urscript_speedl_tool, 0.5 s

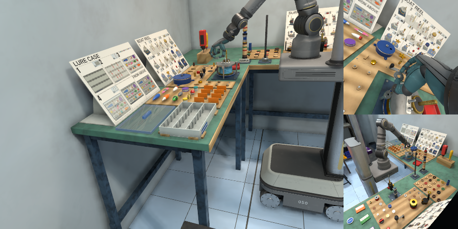R 214 303 1331, -13 98 -17, -81 0 59, 11, tips 14 22 91, 14 55 93, 5 37 53. Base. Camera 1223, -5 42 91, 99 11 0

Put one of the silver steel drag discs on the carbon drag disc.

speedl(in_tool([-0.026, -0.006, -0.032, 0.01, 0.00, -0.08]), a=5)
rq_move(255)
set_thumb([0.000, 0.000, 0.000])
set_index([0.000, 0.000, 0.000])
set_middle([0.000, 0.000, 0.000])
set_base([0.000, 0.000, 0.000])
